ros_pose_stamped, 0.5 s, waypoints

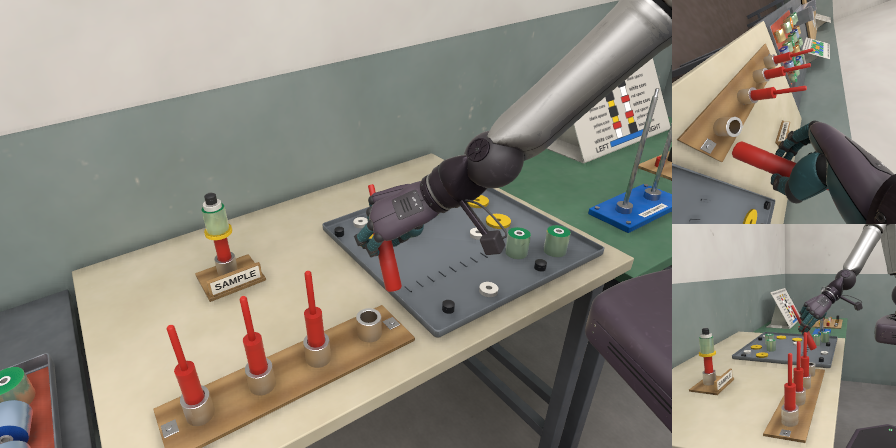R 336 410 160, 59 6 -80, -10 99 0, 22, tips 15 27 124, 24 64 126, 6 63 125, -10 42 56, -22 41 51. Base. Camera -308 597 628, 83 -14 -53, -21 -97 -7
pose: {position: {x: 0.3362, y: 0.4101, z: 0.1601}, orientation: {x: -0.049, y: 0.948, z: 0.016, w: 0.313}}
gripper: {position: 0.0217}
thumb: {thumb_x: 0.0150, thumb_y: 0.0269, thumb_z: 0.1241}
index: {index_x: 0.0235, index_y: 0.0638, index_z: 0.1256}
middle: {middle_x: 0.0064, middle_y: 0.0635, middle_z: 0.1251}
ring: {ring_x: -0.0099, ring_y: 0.0421, ring_z: 0.0559}
little: {little_x: -0.0220, little_y: 0.0414, little_z: 0.0509}
base: {forward: 0.0000, left: 0.0000, turn_left: 0.000}

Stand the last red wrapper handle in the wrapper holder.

pose: {position: {x: 0.3024, y: 0.4545, z: 0.1767}, orientation: {x: -0.019, y: 0.890, z: 0.010, w: 0.456}}
gripper: {position: 0.0067}
thumb: {thumb_x: 0.0181, thumb_y: 0.0509, thumb_z: 0.1161}
index: {index_x: 0.0216, index_y: 0.0505, index_z: 0.1214}
middle: {middle_x: 0.0058, middle_y: 0.0527, middle_z: 0.1209}
ring: {ring_x: -0.0100, ring_y: 0.0423, ring_z: 0.0558}
little: {little_x: -0.0216, little_y: 0.0414, little_z: 0.0508}
